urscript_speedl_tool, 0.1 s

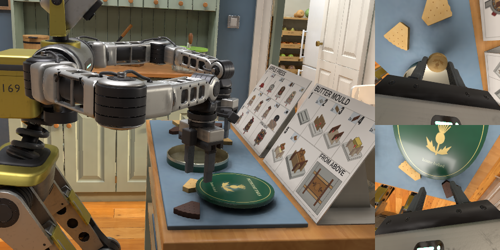R 45 380 964, 0 100 0, 62 0 -79, 60. L 120 392 1354, 0 100 -1, 86 0 -51, 49. Base. Camera 471, 1 26 96, 100 -5 0

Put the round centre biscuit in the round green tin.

speedl(in_tool([0.000, 0.000, 0.000, 0.00, 0.00, 0.00]), a=5) # right
rq_move(116) # right
speedl(in_tool([-0.061, -0.011, 0.002, -0.01, 0.01, -1.33]), a=5) # left
rq_move(152) # left
set_base([0.000, 0.000, 0.00])
